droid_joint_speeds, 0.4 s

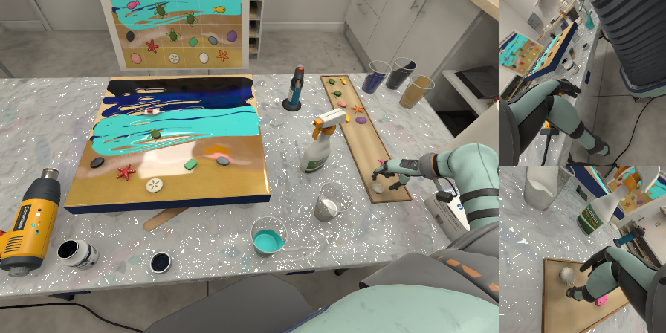R joints -18 39 38 91 106 -91 -37, 263 -555 30, 1 1 -100, 88 48 1, 24, tips 13 14 105, 13 64 106, 5 37 62. L joints -21 68 21 90 139 -99 -53, 270 517 101, -7 -3 -100, -41 91 0, 81, tips 13 16 100, 18 -95 101, 3 -95 102. Torso joints 257. Base. Head -25 50. Camera 116 -32 612, 49 -27 -83, -42 -91 5

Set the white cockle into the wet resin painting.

[-0.06, -0.09, 0.01, 0.11, -0.05, 0.07, 0.03, 0.68, 0.000, 0.000, 0.000, 0.000, 0.000, 0.000, 0.000, 0.000, 0.000, 0.00, 0.00, 0.00, 0.00, 0.00, 0.00, 0.00, 0.00, 0.000, 0.000, 0.000, 0.000, 0.000, 0.000, 0.000, 0.000, 0.000, 0.000, 0.000, 0.000, 0.000, 0.00, 0.00]
